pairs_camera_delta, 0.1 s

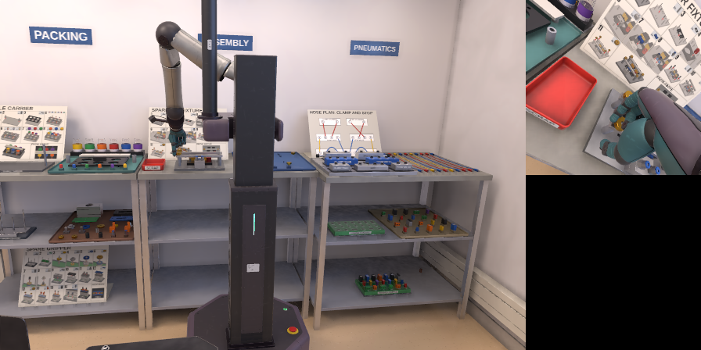R -420 -107 1885, -3 97 25, -15 -25 96, 18, tips 15 24 124, 15 70 125, 6 43 74, -10 40 66, -21 39 59. Base. Camera 472, 3 -97 -25

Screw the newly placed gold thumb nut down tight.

position x=+18 y=-2 z=+10 thumb thumb_x=+0 thumb_y=+0 thumb_z=+0 index index_x=+0 index_y=+0 index_z=+0 middle middle_x=+0 middle_y=+0 middle_z=+0 ring ring_x=+0 ring_y=+0 ring_z=-1 little little_x=+0 little_y=+0 little_z=+0 | base forward=+0 left=+0 turn_left=+0.0
